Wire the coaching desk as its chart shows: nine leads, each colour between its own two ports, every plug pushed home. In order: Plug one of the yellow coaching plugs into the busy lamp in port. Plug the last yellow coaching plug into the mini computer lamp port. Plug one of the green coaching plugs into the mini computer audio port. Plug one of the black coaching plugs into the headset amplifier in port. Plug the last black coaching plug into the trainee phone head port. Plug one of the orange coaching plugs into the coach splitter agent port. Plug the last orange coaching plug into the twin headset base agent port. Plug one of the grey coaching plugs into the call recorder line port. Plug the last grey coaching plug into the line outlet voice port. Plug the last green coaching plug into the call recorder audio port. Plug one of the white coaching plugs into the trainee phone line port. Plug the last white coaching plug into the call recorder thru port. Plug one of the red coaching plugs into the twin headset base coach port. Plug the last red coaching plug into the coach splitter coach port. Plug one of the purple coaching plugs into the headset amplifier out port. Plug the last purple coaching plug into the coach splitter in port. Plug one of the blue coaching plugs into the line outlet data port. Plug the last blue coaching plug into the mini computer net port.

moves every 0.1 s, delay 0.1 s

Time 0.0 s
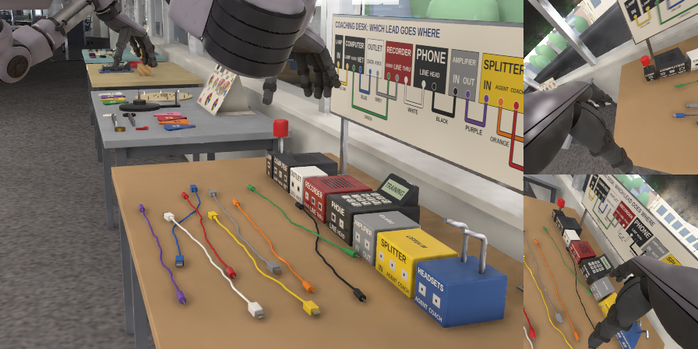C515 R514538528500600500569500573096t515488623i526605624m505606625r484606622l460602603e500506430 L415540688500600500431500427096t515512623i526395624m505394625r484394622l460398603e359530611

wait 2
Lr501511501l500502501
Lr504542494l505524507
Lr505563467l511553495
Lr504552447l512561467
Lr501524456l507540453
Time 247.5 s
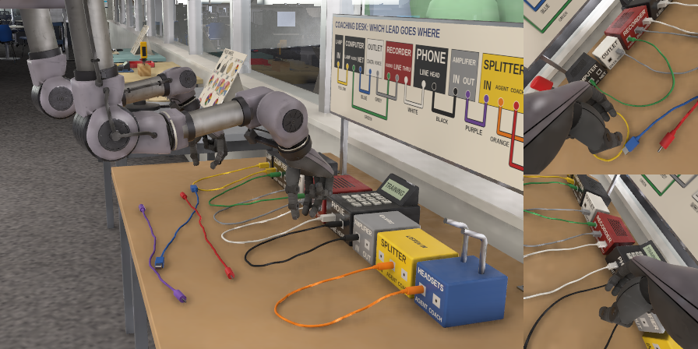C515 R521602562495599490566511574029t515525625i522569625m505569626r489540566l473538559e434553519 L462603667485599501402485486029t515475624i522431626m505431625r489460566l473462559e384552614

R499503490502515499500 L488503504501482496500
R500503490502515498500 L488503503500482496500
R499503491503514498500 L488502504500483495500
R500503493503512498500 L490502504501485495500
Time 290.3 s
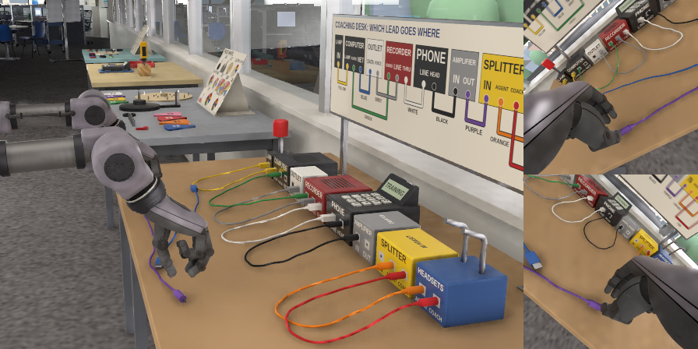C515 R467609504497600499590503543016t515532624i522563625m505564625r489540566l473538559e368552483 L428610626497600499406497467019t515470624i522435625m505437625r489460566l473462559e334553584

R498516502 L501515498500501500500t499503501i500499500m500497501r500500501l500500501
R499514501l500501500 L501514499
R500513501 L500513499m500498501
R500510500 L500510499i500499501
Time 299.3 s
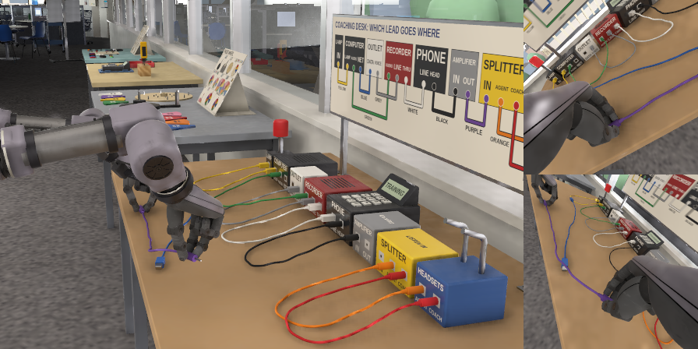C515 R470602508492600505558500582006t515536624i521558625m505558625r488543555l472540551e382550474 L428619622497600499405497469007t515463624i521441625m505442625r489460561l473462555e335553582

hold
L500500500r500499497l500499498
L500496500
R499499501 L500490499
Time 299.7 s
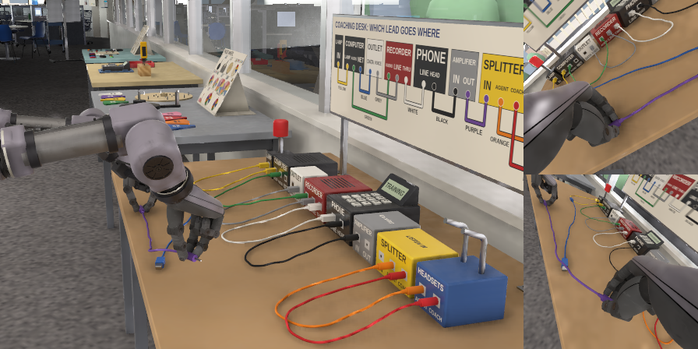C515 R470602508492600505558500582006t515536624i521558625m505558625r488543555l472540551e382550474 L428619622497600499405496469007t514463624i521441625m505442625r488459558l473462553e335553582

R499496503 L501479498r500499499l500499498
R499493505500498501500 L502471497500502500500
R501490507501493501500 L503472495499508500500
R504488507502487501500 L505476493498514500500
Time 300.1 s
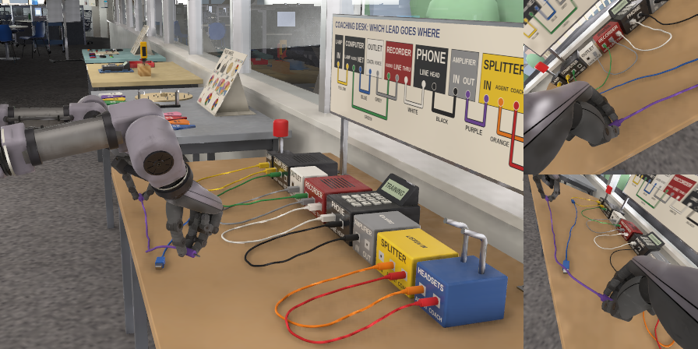C515 R469600510491599505556501583006t515536624i521558625m505558625r488543555l472540551e383550475 L429610621497600499404497471007t514463624i521442625m505442625r488458556l472461551e335552581

R505491505502485501500 L505484493497517498500
R506493503503485500500 L505490493497518497500
R505496501504485499500 L503495494498518497500
R505498500504485499500 L504496494498518496500
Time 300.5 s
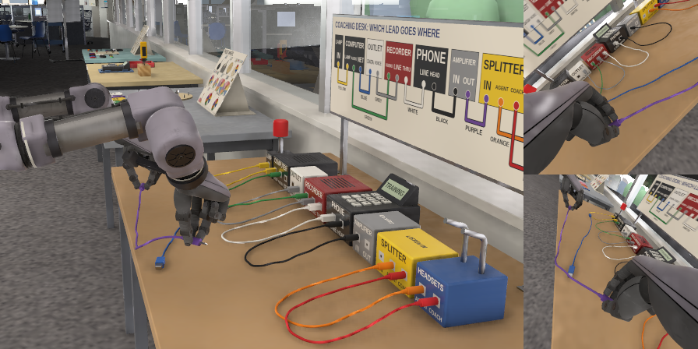C515 R472596512490599507536497593006t515536624i521558625m505558625r488543555l472540551e390548475 L431603618499600497400499496007t514463624i521442625m505442625r488458556l472461551e334553585

R506498501504485498500 L505497493498518495500
R507499502504486497500 L505498493498518495500
R506500501504487497500 L504498492499518495500
R506500502504486497500 L505498490499518495500
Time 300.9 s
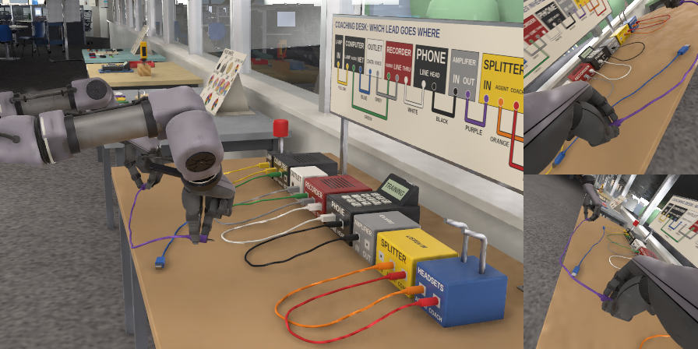C515 R475596513492599511513490599006t515536624i521558625m505558625r488543555l472540551e399544474 L433602614505600494404507526007t514463624i521442625m505442625r488458556l472461551e335552592

R505499504503486497500 L506496488499518496500
R505499507503486497500 L507495487499518496500
R504499510503486497500 L508494485499517496500
R503499512503486498500 L509495482499518496500
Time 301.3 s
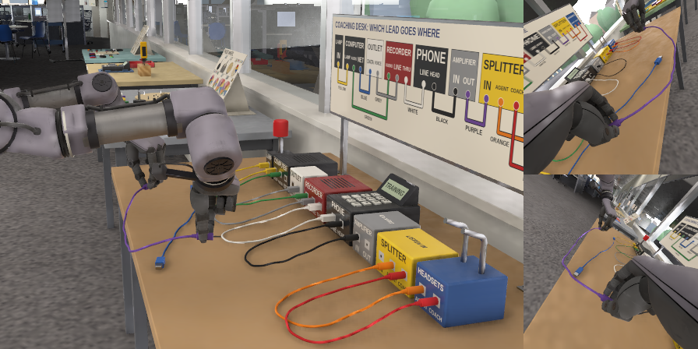C515 R476596515493599514493485599006t515536624i521558625m505558625r488543555l472540551e405542476 L435600609509599492413512547007t514463624i521442625m505442625r488458556l472461551e337552594

R502499513503486498500 L510495481498518496500
R501499515503486498500 L510494480498518497500t504479492r500499499l500499500
R500500518503485499500 L510493479498518497500
R499500519503485499500 L511493477498518497500
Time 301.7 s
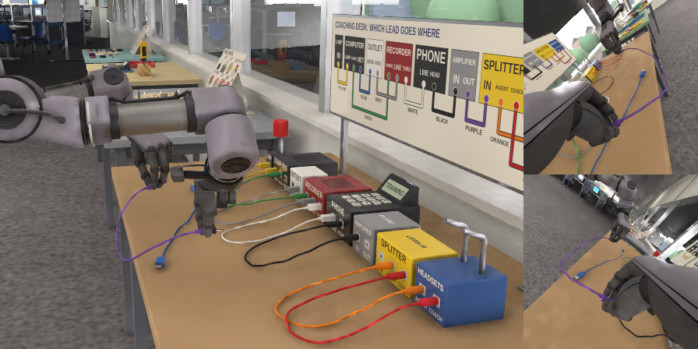C515 R477595521493598517472481594006t515536624i521558625m505558625r488543555l472540551e412537482 L440598600512598487429517569007t515463624i521441625m505442625r488458556l472460551e344551594

R499499519502486500500 L511494479498516498500
R498499517502487500500 L510496481499514498500
R499499514502490500500 L508497485499511498500
R499500508501493500500 L505498490499508499500
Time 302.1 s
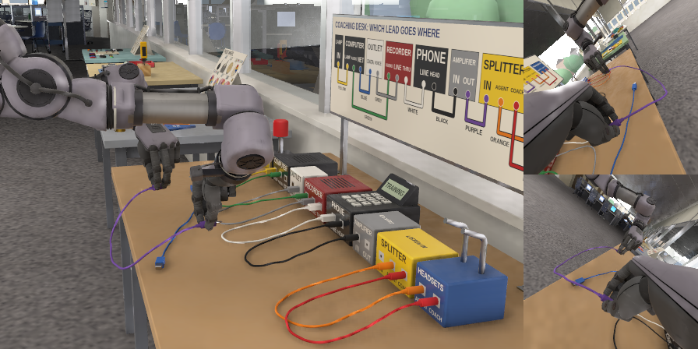C515 R476595529490598520454478586006t515536624i521558625m505558625r488543555l472540551e420530490 L444596592512598483447521582006t515463624i521441625m505442625r488457555l472460551e354550591

R499500506500495500500 L502499493499505500500
R500500504500497500500 L502499495499503500500
R500500502
L500500500500501500500
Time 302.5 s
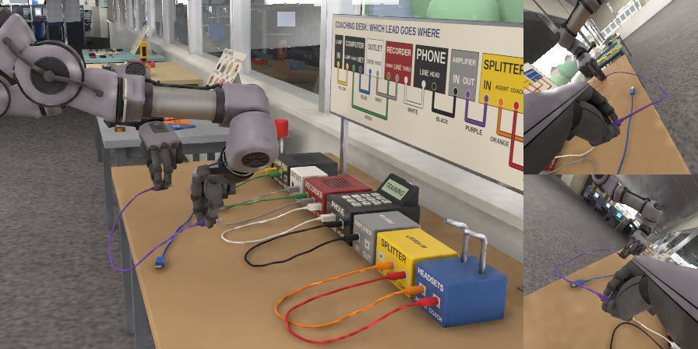C515 R476595531489597519448477583006t515536624i521558625m505558625r488543555l472540551e423526494 L446595589512597481454523586006t515463624i521441625m505442625r488457555l472460551e358548590

hold
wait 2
Lt502479492i499512495 B501499499
L500500500 B507497497
B517493493
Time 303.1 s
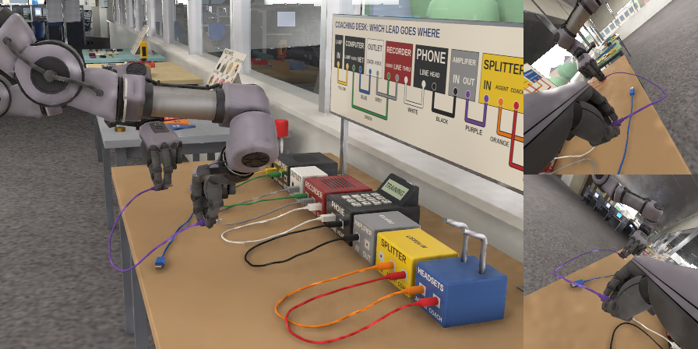C515 R476595531489597519448478583006t515536624i521558625m505558625r488543555l472540551e423526494 L445595589511597481454522586006t515463624i521441625m505442625r488457555l472460551e358548590

B527488488
B537483483
B545479479
B551476477
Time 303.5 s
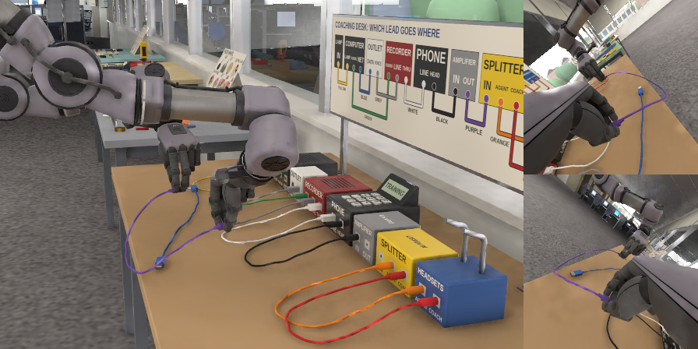C515 R490595524489597520452478585006t515536624i521558625m505558625r488543555l472540551e438526487 L462595582511597480458522588006t515463624i521442625m505442625r488457555l472460551e378548587

B556473474
B560471473
Rt503521492i499486494 B562471472
B560472473
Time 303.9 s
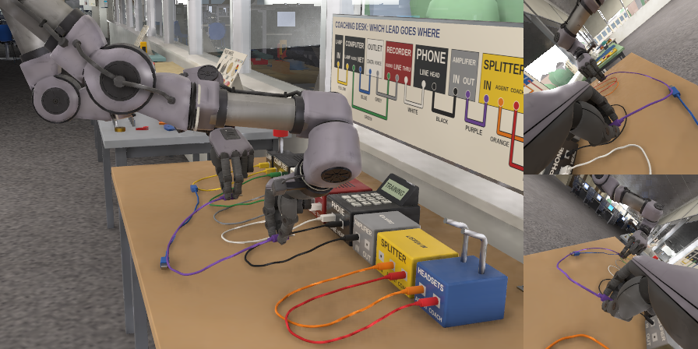C515 R516595507491597521459478588006t515536624i521558625m505558625r488543555l472540551e462526474 L492595567509597479465522591006t515463624i521442625m505442625r488457555l472460551e409548578

B558473473
B552475476
B547478478
R499500500 B539482482
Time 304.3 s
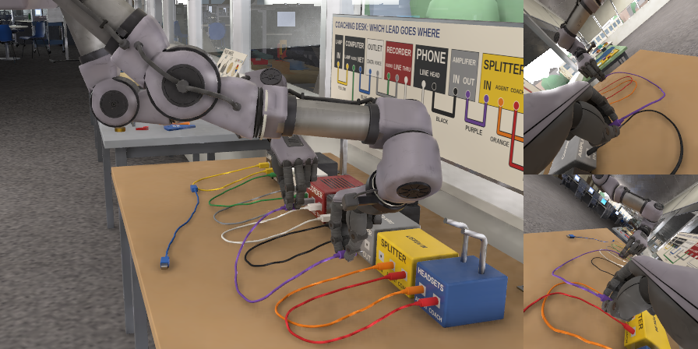C515 R540595489493597521466478591006t515536624i521557625m505558625r488543555l472540551e483526461 L521595551507597479472522593006t515463624i521442625m505442625r488457555l472460551e438548569

B530486486
B520491491
B510496495
hold
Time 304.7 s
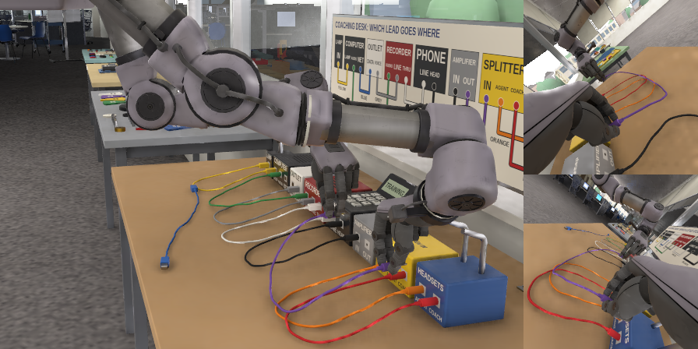C515 R551595479493597521469478592006t515536624i521557625m505558625r488543555l472540551e490526455 L534595542507597479475522594006t515463624i521442625m505442625r488457555l472460551e449548564

hold
hold
hold
hold
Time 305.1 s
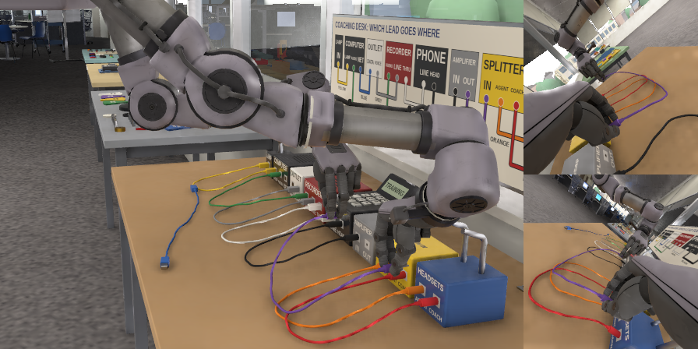C515 R550595479493597521469478592006t515536624i521557625m505558625r488543555l472540551e491526455 L534595542507597479475522594006t515463624i521442625m505442625r488457555l472460551e449548564

hold
hold
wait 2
L500504500500500499500
L500509500500500498500
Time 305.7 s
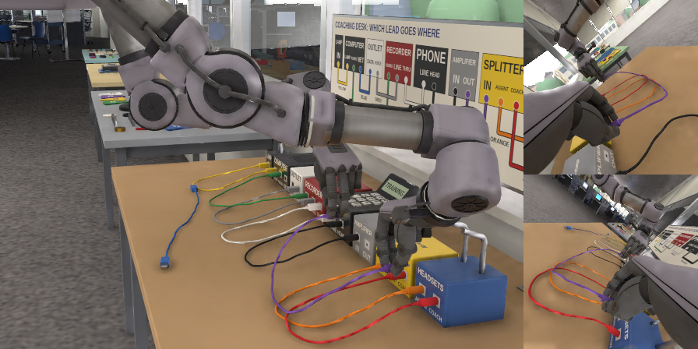C515 R551595479493597521469478592006t515536624i521557625m505558625r488543555l472540551e491526455 L535596542507597479475523594006t515463624i521442625m505442625r488457555l472460551e449548564

L500516500501500497500
L501523500501500495500
L505529500501500495500
L509530501502500496500
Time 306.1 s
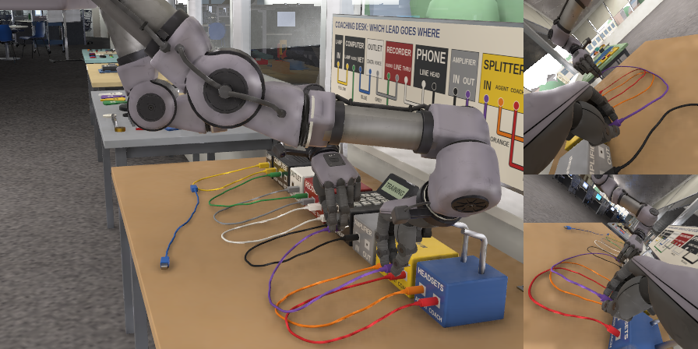C515 R551595479493597521469478592006t515536624i521557625m505558625r488543555l472540551e491526455 L535604542512597479477523595006t515463624i521442625m505442625r488457555l472460551e449549564

L514521502
L515513503
L514507504500500499500
L511503503
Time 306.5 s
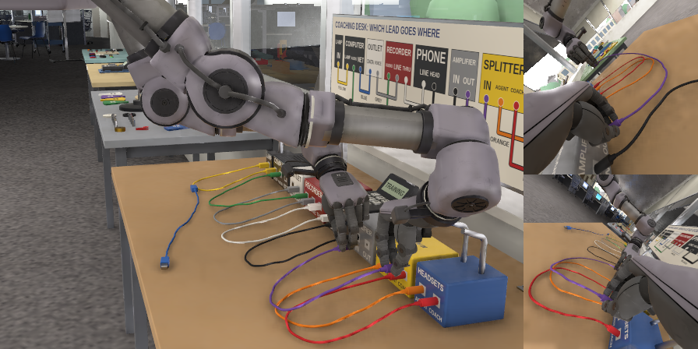C515 R551595479493597521469478592006t515536624i521557625m505558625r488543555l472540551e491526455 L541612544515597481477522595006t515463624i521442625m505442625r488457555l472460551e457546566

L507500502
L505500501
L504500501
L504500501
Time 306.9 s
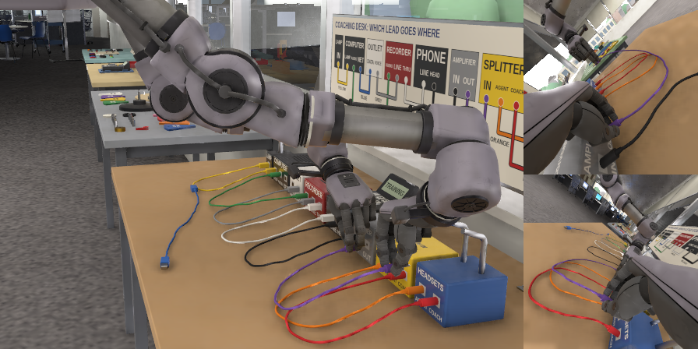C515 R551595479493597521469478592006t515536624i521557625m505558625r488543555l472540551e491526455 L544612544515597481478522595006t515463624i521442625m505442625r488457555l472460551e459545566

L504500501
L503499501501499499500t501479492
L503498501501498497500
L503498501500498496500
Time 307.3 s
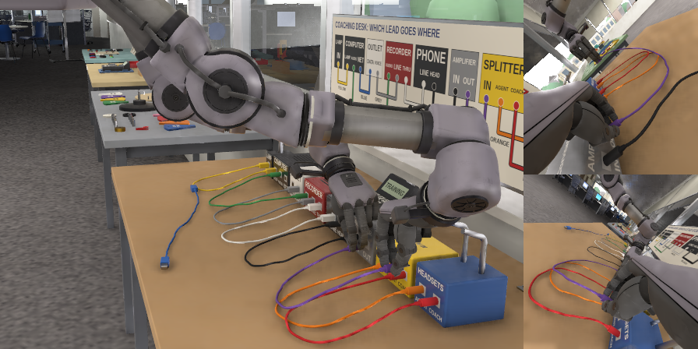C515 R550595479493597521469478592006t515536624i521557625m505558625r488543555l472540551e491526455 L545612545517597482477522595006t515463624i521442625m505442625r488457555l472460551e460544566

L504498501501498496500
L504497501501499496500
L504497501
L504498502500500498500
